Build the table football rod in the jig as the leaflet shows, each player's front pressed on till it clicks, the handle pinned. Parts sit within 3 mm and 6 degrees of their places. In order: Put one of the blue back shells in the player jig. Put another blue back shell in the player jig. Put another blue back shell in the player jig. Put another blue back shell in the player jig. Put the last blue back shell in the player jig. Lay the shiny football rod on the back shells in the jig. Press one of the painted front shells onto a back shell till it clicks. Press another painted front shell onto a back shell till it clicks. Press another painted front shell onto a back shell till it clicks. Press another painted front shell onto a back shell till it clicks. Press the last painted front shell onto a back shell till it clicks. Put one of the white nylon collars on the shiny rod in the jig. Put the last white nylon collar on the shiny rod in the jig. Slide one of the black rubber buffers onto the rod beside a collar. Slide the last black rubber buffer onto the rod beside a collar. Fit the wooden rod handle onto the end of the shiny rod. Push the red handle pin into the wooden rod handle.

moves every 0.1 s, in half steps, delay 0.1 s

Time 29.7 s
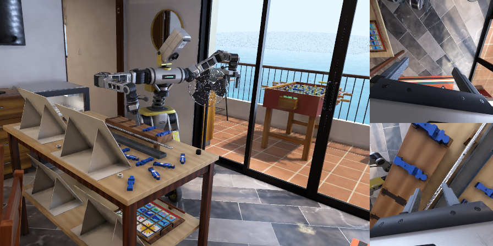C516 R437622657524597501503500400052e369566704 L589579768500600500581500558110e573526838

R464490464498556492500
R472494472498542494500
R483496481500526496500
hold
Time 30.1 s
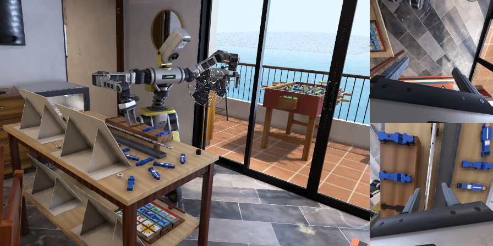C516 R429620649527596489461500408052e365566708 L589579768500600500581500558110e573526838

R500500498500502500500
hold
hold
B500500505
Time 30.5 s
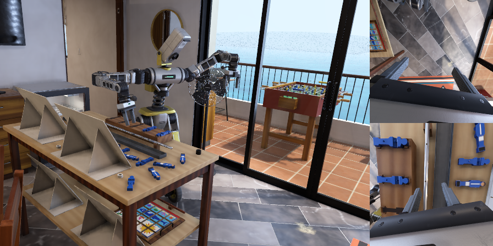C516 R428620648527596488459500409052e365566708 L589579768500600500581500558110e573526838

B500500518
B500500536
L502500502 B500500552
R504500500 L502500504 B500500560
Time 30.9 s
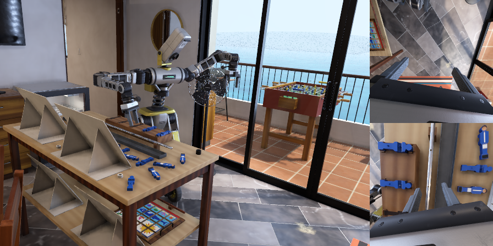C516 R436620647528596490464501407052e370566703 L590579775500600500578500562110e570526844

B500500560
B500500552
R498500500 B500500538
L498500498 B500500520
